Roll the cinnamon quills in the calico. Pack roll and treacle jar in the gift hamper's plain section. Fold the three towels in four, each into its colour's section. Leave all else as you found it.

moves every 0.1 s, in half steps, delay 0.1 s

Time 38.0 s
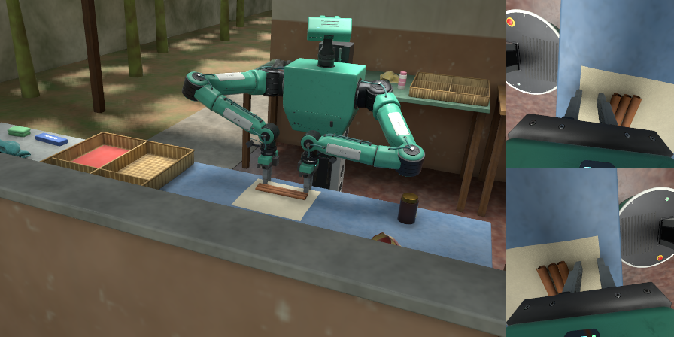C524 R520725711500600500539500592028e444633749 L562724693500600500460500408028e649674664

L500504502
R500504502500500500496 L500504500500500500496
hold
R500504500502500500496 L500502498500500500496
R498504498
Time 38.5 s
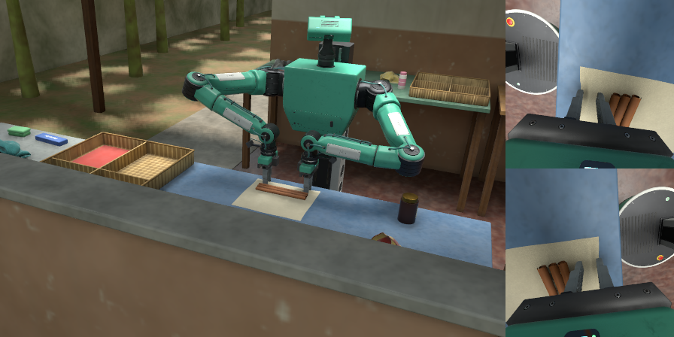C524 R520725711500600501539500592020e444633749 L561724693500600500460500408020e649674664

R498502498500500500497 L500504498500500500497
R500502498 L499504496
R500504498500500500496 L499502496500500500496
hold
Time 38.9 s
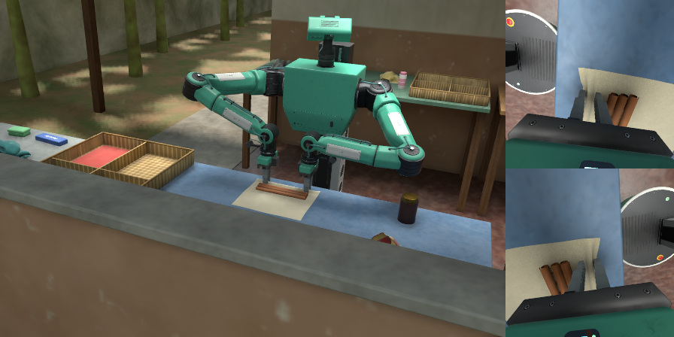C524 R520725710500600500539500592013e444633749 L561724692500600500460500408013e649674664

R498502498500500500497 L500502498500500500497
L499504496
R500504498500500500497 L499504496500500500497
R500504498
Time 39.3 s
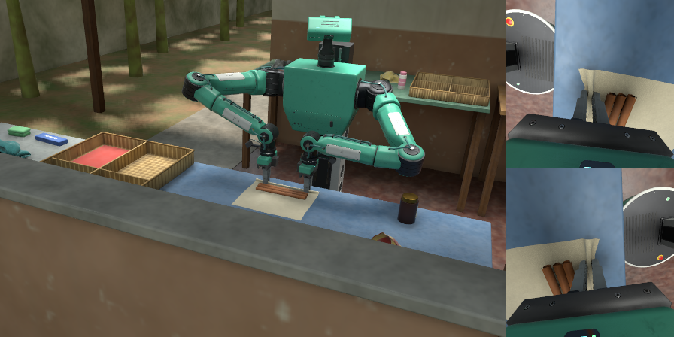C524 R520725710500600500539500592007e444633749 L561724691500600500460500408007e649674664

R500502498 L500502498500500500497
R499502496 L499502496
R497504497500500500497
L500504498
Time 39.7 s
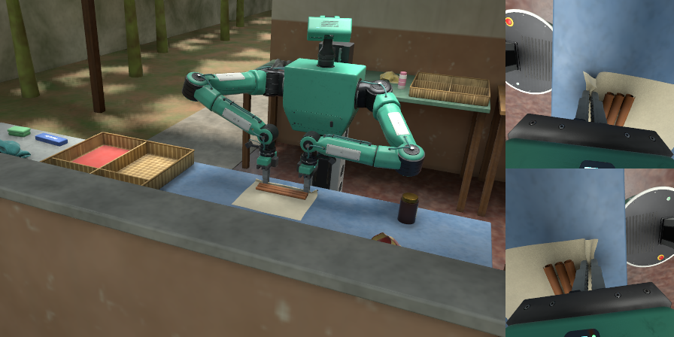C524 R519725709500600500539500592005e444633749 L561724691500600500460500408005e649674664

R500502498 L499504496
L500502498500500500504
R500504500
R500504502500500500504 L500504500
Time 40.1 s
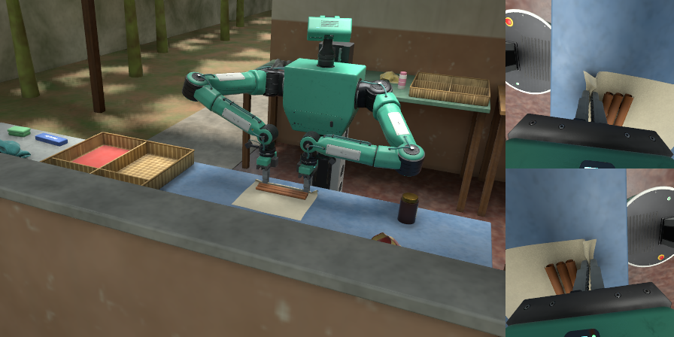C524 R519725709500600500539500592005e444633749 L560724690500600500460500409005e649674664

hold
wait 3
R498496500504502499500 L500496500502498498500
R498490498505502497500 L500490498503498497500
R497484497505500497500 L500484498506500499500
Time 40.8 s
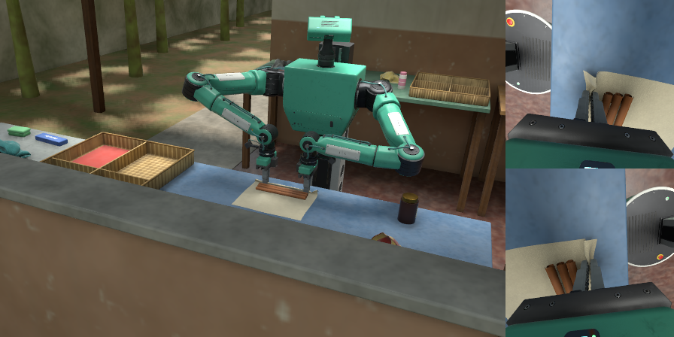C524 R519724708501600503540497592005e444633749 L560724690501600502460502408005e648674664

R500482498508500498500 L502482502506500499500
R499484496508500498500 L502484500507500496500
R497488495507500496500 L500488498507500496500
R495490495507500496500 L497490495507500496500
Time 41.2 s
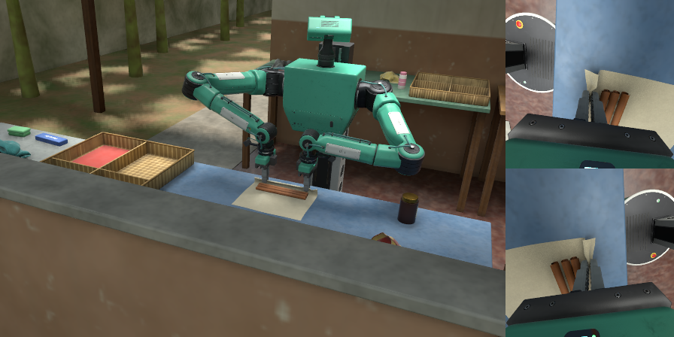C524 R518721707503600508540491591005e444632750 L560720689503600507460508408005e648672663

R495490495507500496500 L497490495507500496500
R499490496507500496500 L499490496509500496500
R499490496509500496500 L499490494509500496500
R499492494510500498500 L498492492507500496500
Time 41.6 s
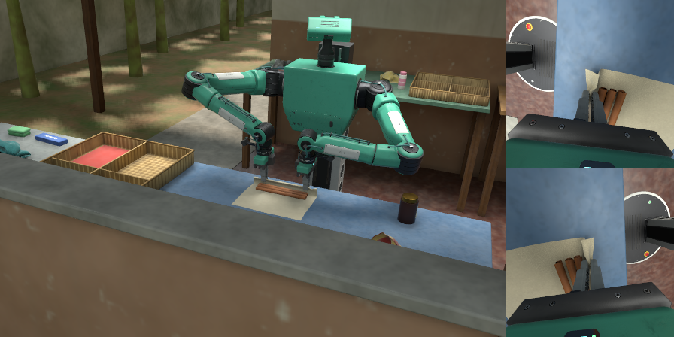C524 R517719706506599515539484591005e444632750 L559718688506599514461515409005e647672663

R498494490509500496500 L496496491509500496500
R498494490509500496500 L496496491509500496500
R496494491509500496500 L496494491509500496500
R496496491509500496500e506502490 L496494489509500496500
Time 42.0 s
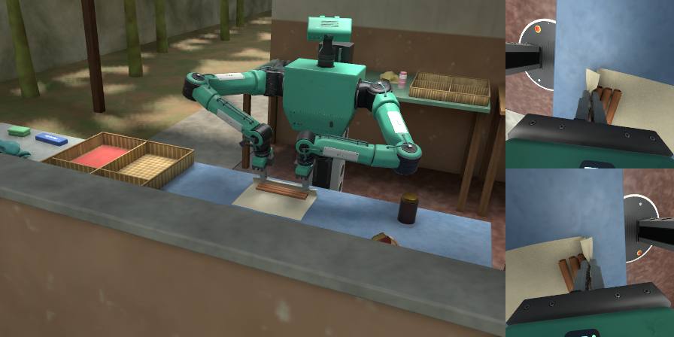C524 R517718703509597522539476589005e445633748 L558718686510597521461523411005e645672663

R496496489509500496500 L496496489509500496500
R494498489508500498500 L496498491507500496500
R494500491508500498500 L496502491507500496500
R496500491507500496504 L496500489507500496500
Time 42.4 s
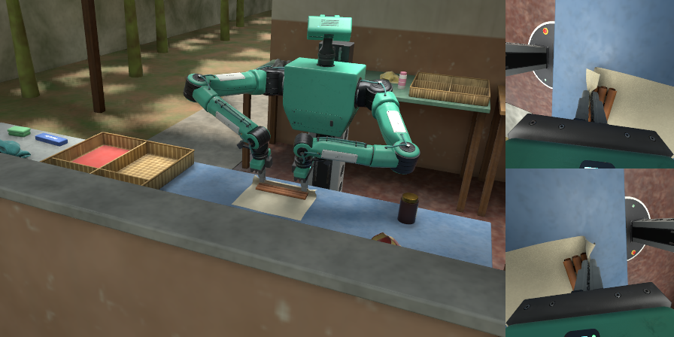C524 R515717701512595528538469587002e446634746 L557717683512595528462530412005e643671663

R496500491509500496500 L496500491507500496500
R496500491509500496500 L496500491507500496500
R496500491507500496500 L497500488507500496500
R496500491506500499500 L497500488507500496504
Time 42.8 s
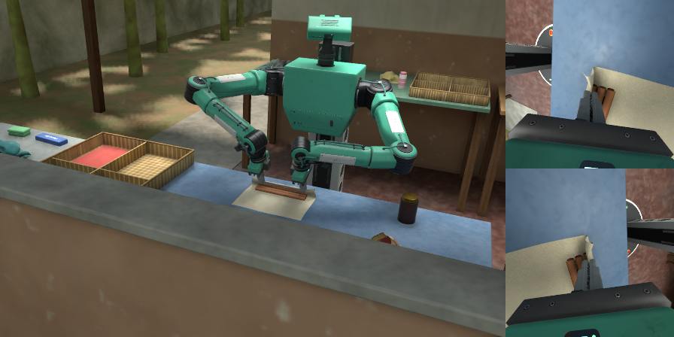C524 R514718698515593535537462585002e447636745 L556718680515593533463537414002e641672663

R496500491504500499500 L496500491
R496500491504500499500 L496500491504500499500e491492496
R494500491504500499500 L496500493504500499500e490486494
R494502491504500499500 L498500492503500497500e491484496
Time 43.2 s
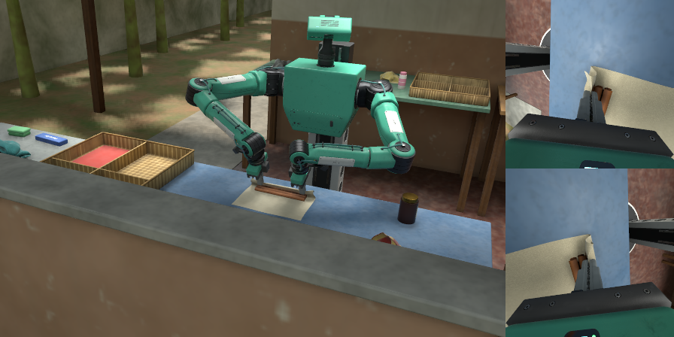C524 R513718696516591538536459584002e449638743 L555718678516591537464540416002e639670662

R496502493504500499500 L498500492503500497500e491484496
R497500497
L500500500
R500498502500500500500
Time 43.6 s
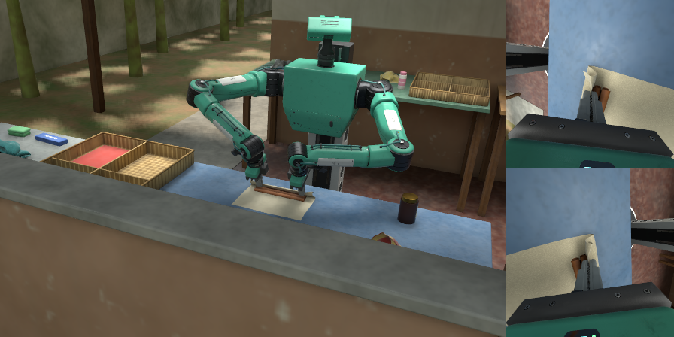C524 R512719694516590539536457583002e449638742 L554718677518591539464542417002e638668662

hold
R500498502498500500514 L502498500498500502515
R500498498492500502506e500492500 L502498498493500504506
R501496496485500505500e497484505 L501498496485500507496
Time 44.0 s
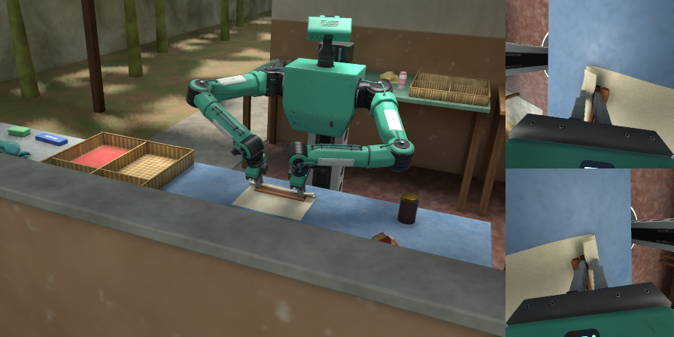C524 R512719694516591537536459584007e449637743 L554718676516592536464540416006e638667662

R502496498481500508504e497484505 L499498494481500508500
R502496498481500508510 L499498494481500508505
R501494496481500508500 L499494494481500508500
R501498496481500508514 L499498496483500508504
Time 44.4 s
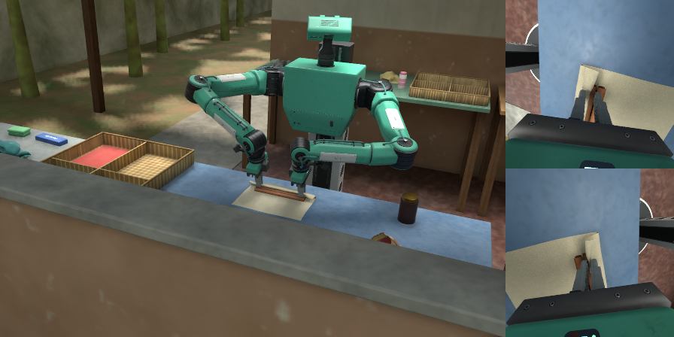C524 R512718693510597524538474589006e448634745 L554718675510597523462525411016e641666661

R499498494483500506500 L499498494483502508500
R497500495483500506518 L496500493483502508504
R497502495483500508500 L496500493483500508500
R496502493483500508504 L497500495483500508504
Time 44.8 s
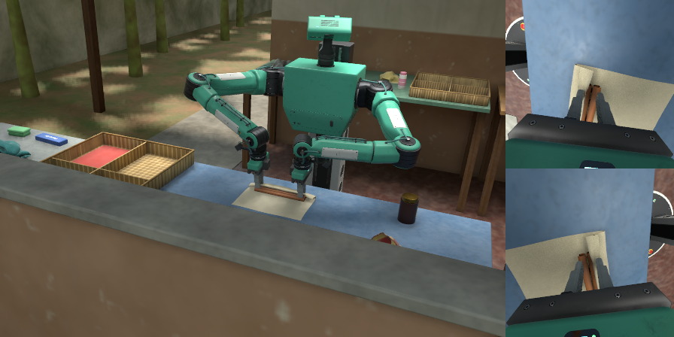C524 R512718691505599511539488591024e446632746 L553718673505599511460512409024e643665661

R498500492483500508500 L499502494483500508500
R498500492483500508500e502488500 L499502494483500508500
R496500493 L498500492
R496498493 L496498491
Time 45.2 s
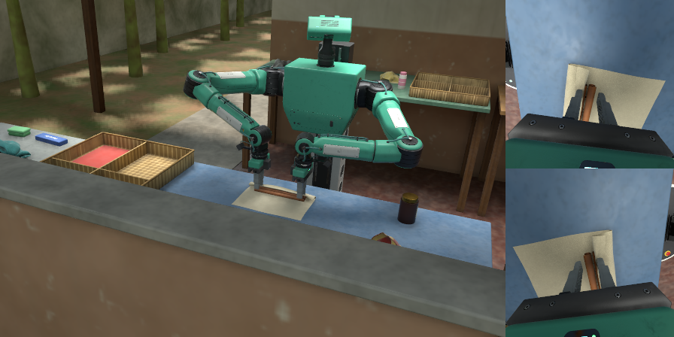C524 R511719689500600501540499592028e446630747 L553719671500600500460500408028e645664661

R496498491 L494498491
R498498490 L496500493
R498498490 L496498493
R496498491 L496498493
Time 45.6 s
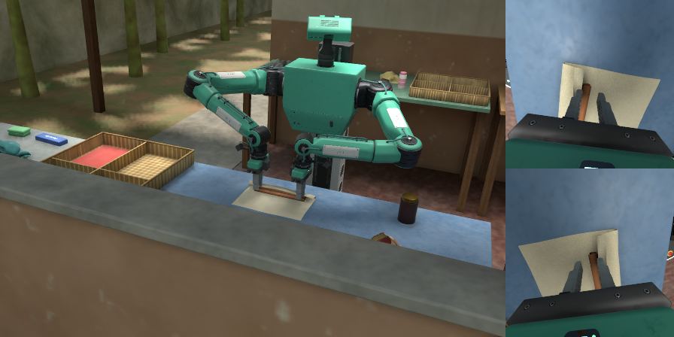C524 R510719687500600501540499592028e447630746 L551719669500600500460500409028e644664661

R496500491 L496498491
R496498491 L498498490
R496498491 L498498490
R496498491 L496500491
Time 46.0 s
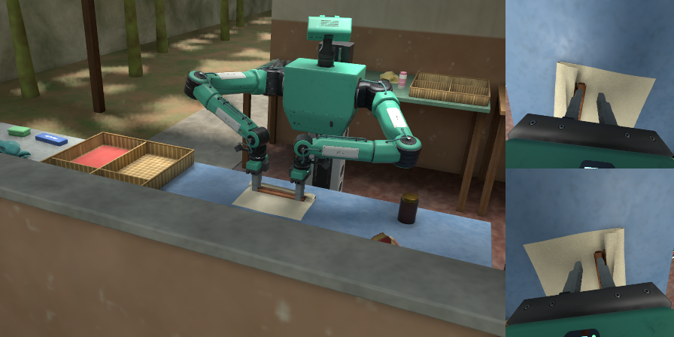C524 R509719684501600501540499592028e447630746 L551719667500600501460500409028e643664661

R496500491 L496500489
R496500491 L496498489
R496498491 L496498491498500500500
R498498490 L496498491
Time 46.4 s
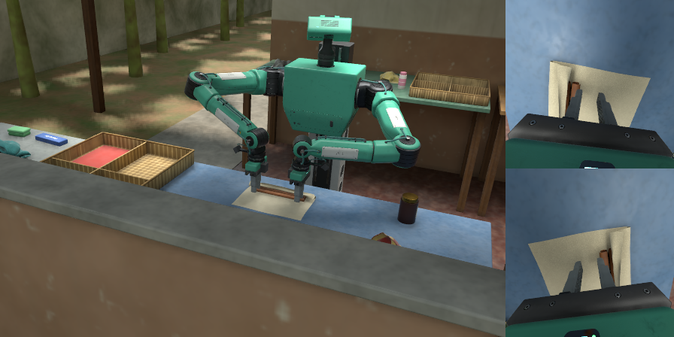C524 R508719682501600501540499592028e448631745 L549719664500600500460500408028e642664661

R496498491 L496500491
R494500491 L496500491
R496500493 L496498491
R498500492 L496498491
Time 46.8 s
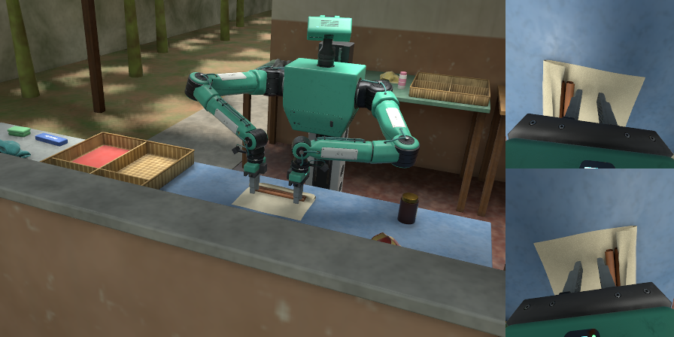C524 R507719680500600501540499592028e448632744 L548719662500600500460500408028e641664661

hold
hold
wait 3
R502496502
hold
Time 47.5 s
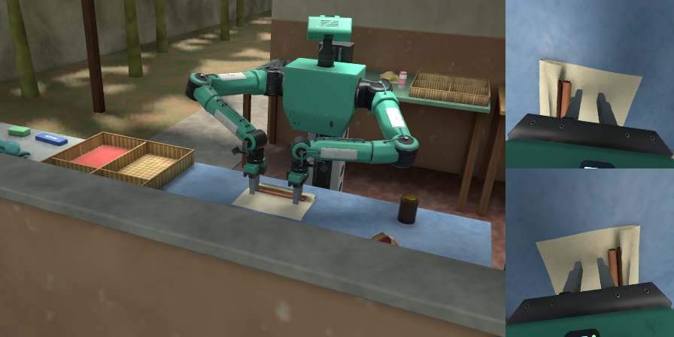C524 R507719679500600501540499592028e448632744 L548719661500600500460500408028e641664661

R502498502
hold
hold
R508492507498500500496 L498490511500500500496
R513486512 L496482519e491488498
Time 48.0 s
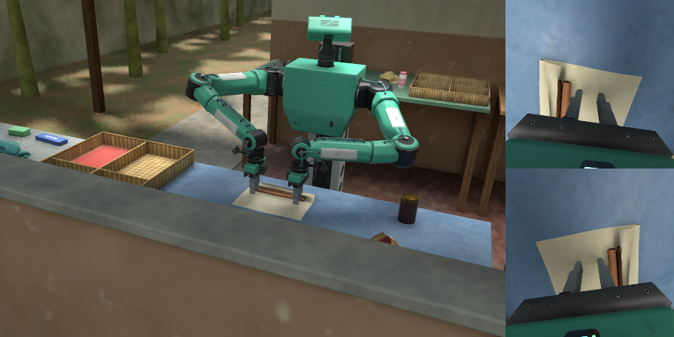C524 R507719679500600501540499592028e448631744 L548719661500600500460500408028e641664661

R515482513498500500496 L494480522500500500496
R516482515 L497484523
R512488518500500500495 L504488526500500500495
R511492524e499490504 L510490527
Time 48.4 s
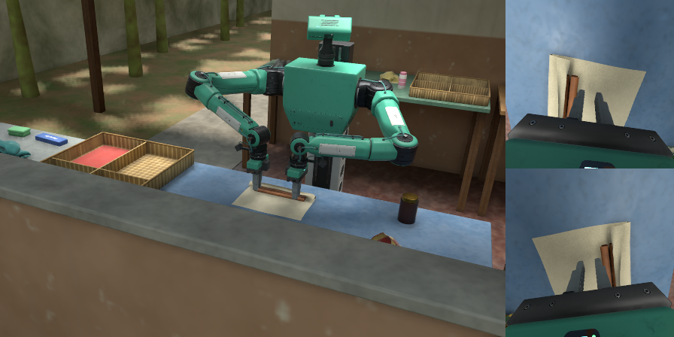C524 R510716682500600500540500592015e448629745 L547716666500600500460500408015e640662660

R510492528500500500495 L512494528500498500495
R512492528 L514494528
R512494526 L512494528
R510496527500500500497 L512496528502500500497
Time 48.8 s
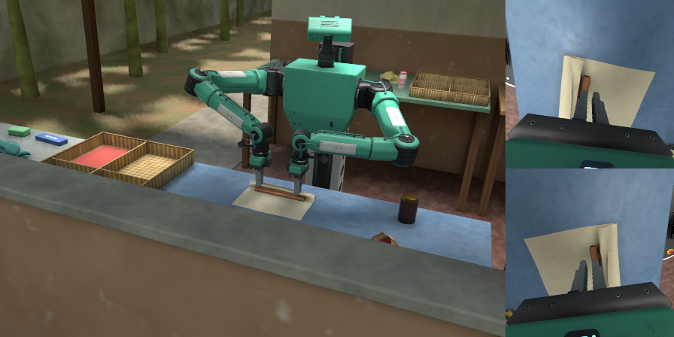C524 R513715687500600500540500592010e447627746 L550714671500600500461499408009e642663660

R509498523 L509500523
R508502519500500500497 L508504517500500500497
R508506519 L508506517
R506508517 L508506517
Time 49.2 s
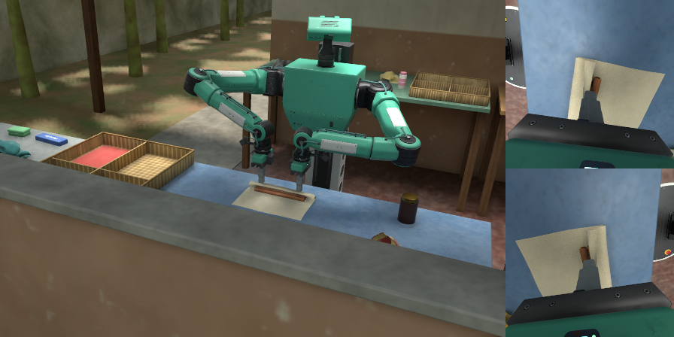C524 R514715692500600499540500592000e446628747 L551715676500600500461500408000e643664661

R504512511 L504510509
R503514505 L501514504
R502510502 L500510502
L500504502
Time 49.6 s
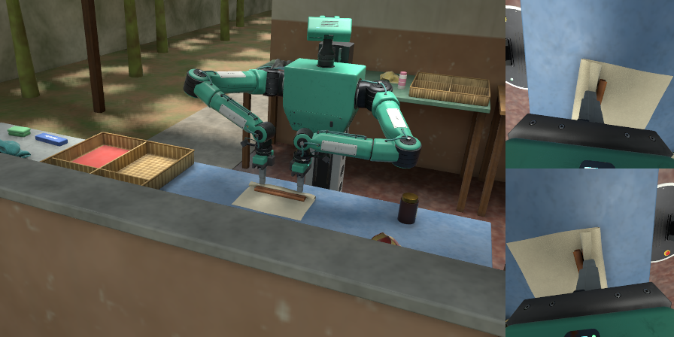C524 R515718694500600500540500592000e446629747 L552718678500600500461500408000e643665661

hold
hold
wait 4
R500500502 L500500502
hold
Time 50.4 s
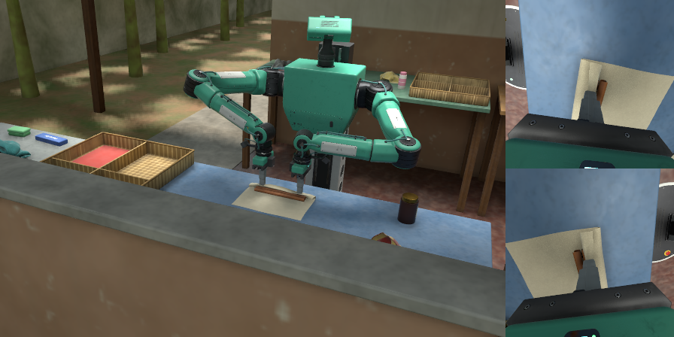C524 R515718694500600500540500592000e446629747 L552718678500600500461500408000e643665661

R500500502 L502500502
R500500502 L502500500
hold
R502500500 L500500502
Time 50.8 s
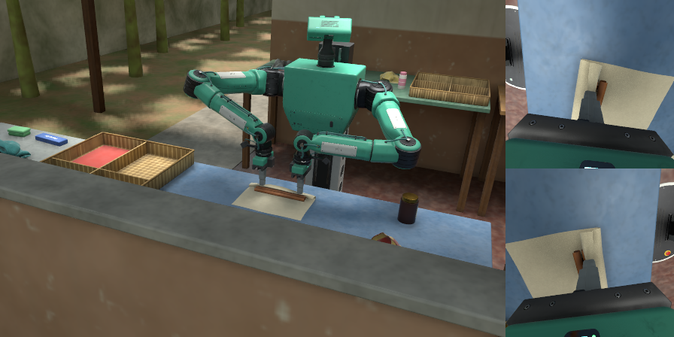C524 R515718694500600500540500592000e446630747 L552718677500600500461500408000e643665661

R499500496 L500502498
R499500494 L497502495
R496500493 L496500493
R496500493 L496498493
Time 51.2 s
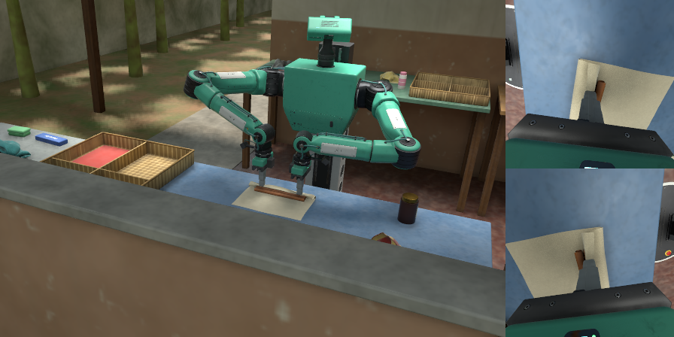C524 R514719692500600500540500592000e447630747 L551719676500600500461500408000e643666661

R496500493 L496498493
R498500492 L496500493
R498500492 L498500492
R497500495 L499500494
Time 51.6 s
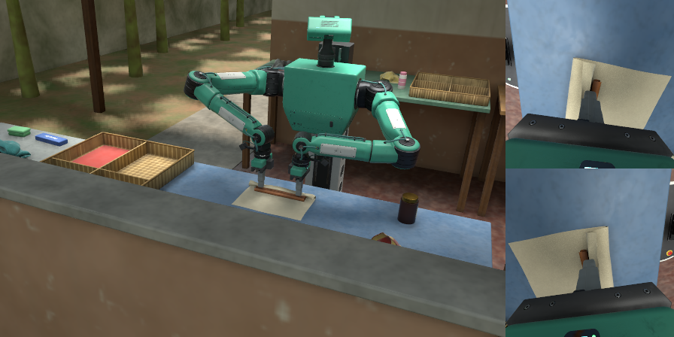C524 R514719690500600500540500592000e447631746 L551719674500600500461500408000e643665661

R496500493 L497500495
R496500493 L496500493
R498500492 L496500493
R498500492 L496500493
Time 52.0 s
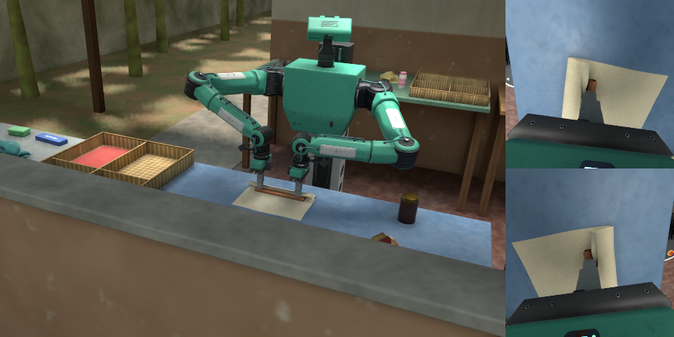C524 R513720688500600500540500592000e447631746 L550720672500600500461500408000e642666661

R496500493 L496500493
R496500493 L498500492
R496500493 L498500492
R497500495 L498500492
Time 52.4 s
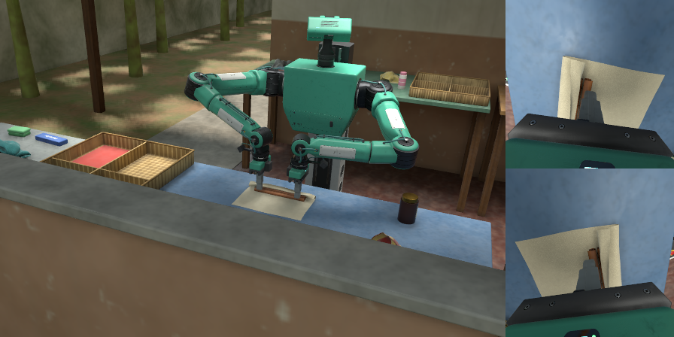C524 R512720686500600500540500592000e448632745 L549720670500600500461500408000e641666661

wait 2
L500498502
hold
R500496502500500502514 L501496504500502500514
R503484505500500502507 L502488508500502498507
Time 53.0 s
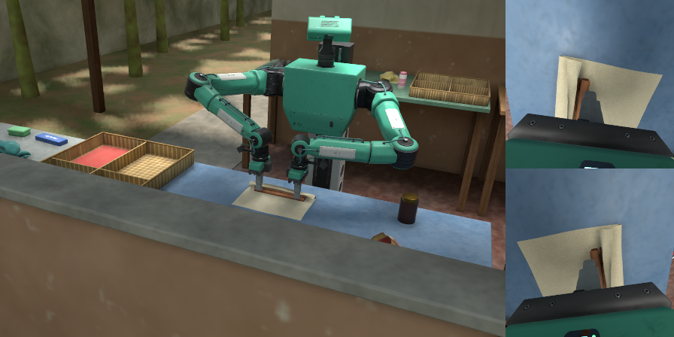C524 R512720686500600500540500592000e448632745 L549720670500600500460500408000e641665661

R507474513 L505478513
R507480521 L509482523
R510492527 L514492528
R513498530 L515496530
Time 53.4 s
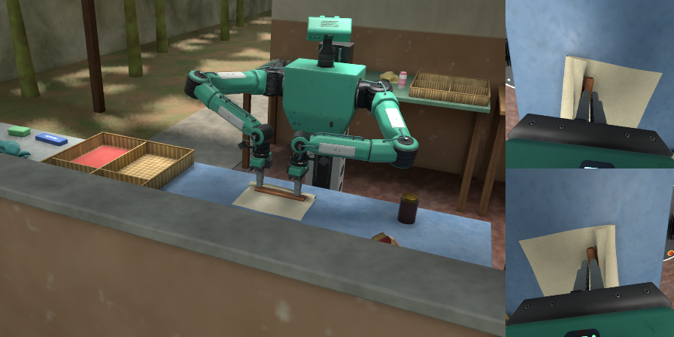C524 R513716689499600500540500592004e447630746 L550717673501600500460500408004e642665661

R513498530 L512498526
R509506521e500498500 L508506519
R506514509 L504514509
R503510503 L503510503
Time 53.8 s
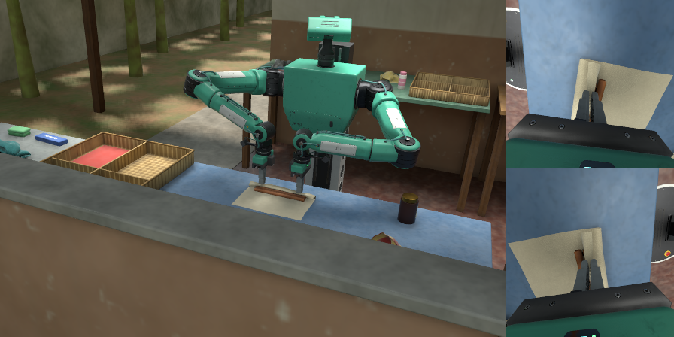C524 R515717694500600500540501592004e446629747 L552718678501600500460500408004e643666661

L502504502
hold
hold
L500498502
hold
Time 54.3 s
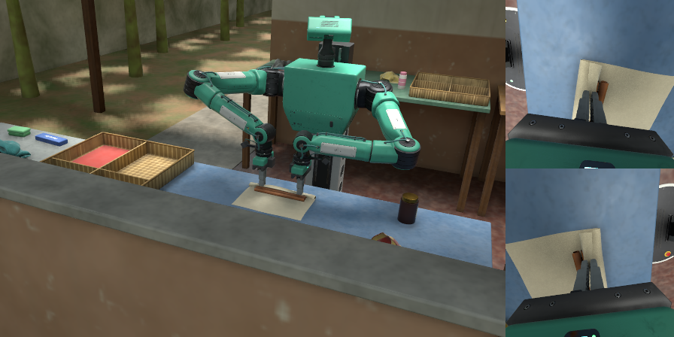C524 R515718694500600500540500592004e446630747 L552719678501600500460500408004e643666661

R502500500
R502502500 L500500502
R502502500 L500502502
R502502502
R502502502 L498500500
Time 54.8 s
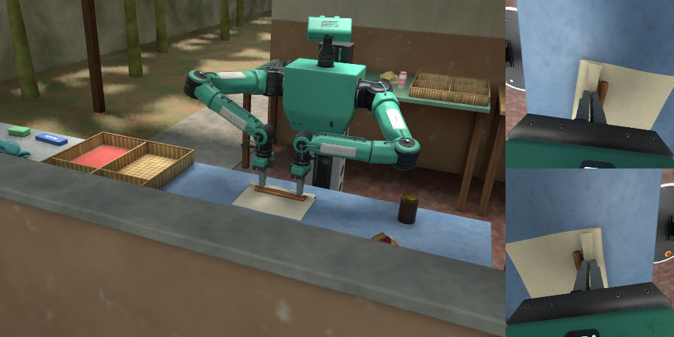C524 R515719693500600500540500592004e447630746 L552720678501600500460500408004e643666661

R502504502 L498500500
R500504502 L500502502500500502500
R500502502
R500498502 L500498502500500500500
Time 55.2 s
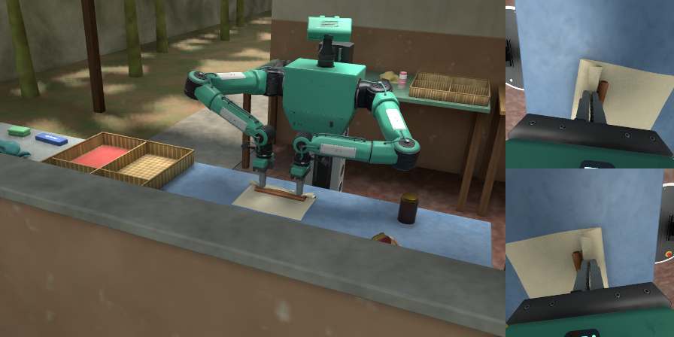C524 R515720694499600500540500592004e447631746 L552720678500600500460500408004e643667662

hold
hold
hold
hold
hold
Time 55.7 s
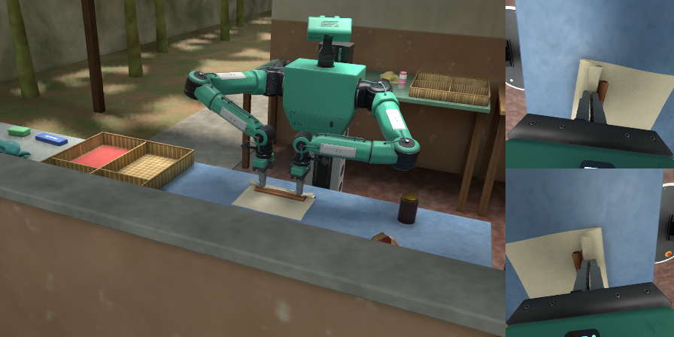C524 R515720694500600500540500592004e447631746 L552720678500600500460500408004e643667661

hold
R500500502 L502500502
hold
hold
R500502502 L500502500
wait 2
R500500502
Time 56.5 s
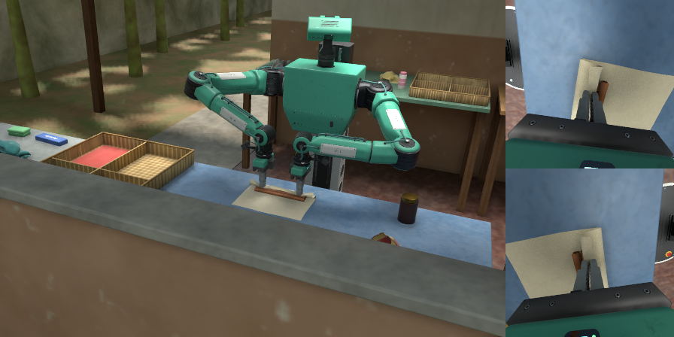C524 R515720694500600500540500592004e447631746 L552720678500600500460500408004e643667661

hold
R500502498 L500500498
R499500494 L499500494
R496500493 L498500492
R496502493 L496500493
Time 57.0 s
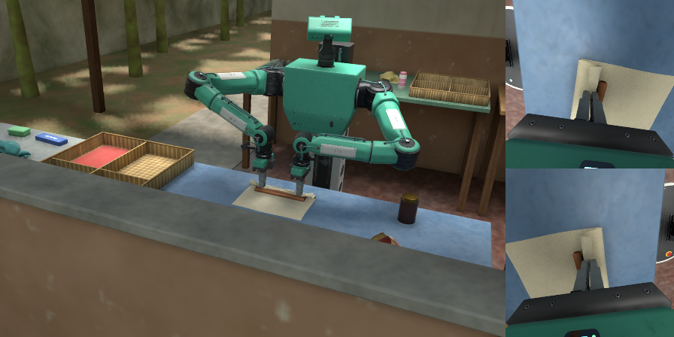C524 R515720692500600500540500592004e447631746 L551720677500600500460500408004e643667661

R496500493 L496500493
R496500491 L496500493
R496500491 L496500493
R496500493 L496500493
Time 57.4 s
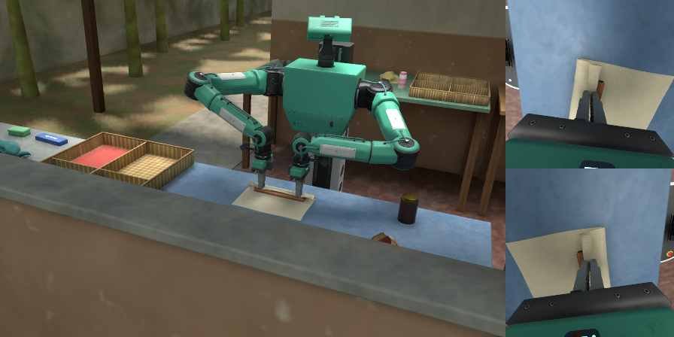C524 R514720690500600500540500592004e447631746 L551720675500600500460501408004e642666661

R496502493 L496500493
R496500493 L496500491
R496500493 L496500491
R496502493 L496500493
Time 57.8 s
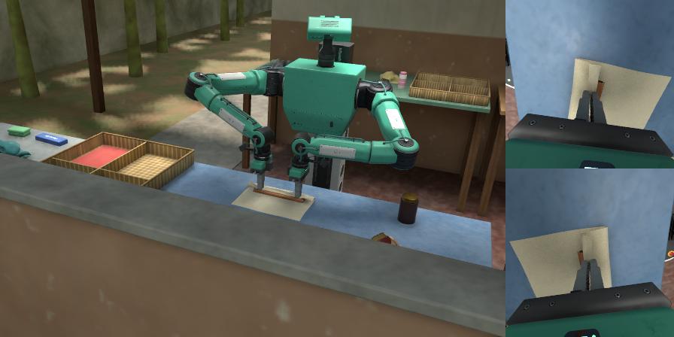C524 R513720688500600500540500592004e447632745 L550720672501600500460501408004e642666661

R496500493 L496500493
R496500493 L496500493
R498500492 L496500493
R498500492 L498502492
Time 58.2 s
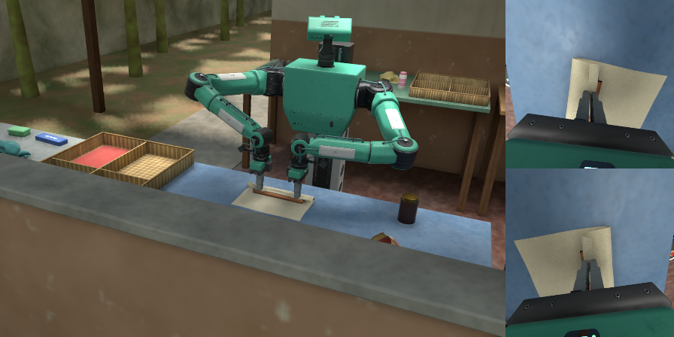C524 R512720686500600500540500592004e448632745 L549720671501600500460501408004e641666661

hold
L500500498
R500500500
hold
